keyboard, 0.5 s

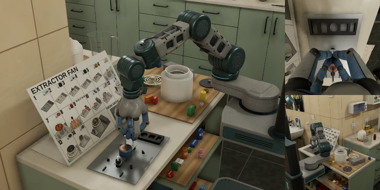R -46 726 1050, 0 100 0, 31 0 -95, 12, tips 0 -15 157, 15 0 157, 0 16 157, -16 0 157. Base. Camera 797, -1 47 88, 100 1 0

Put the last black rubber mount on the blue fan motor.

> f3 w2 x12
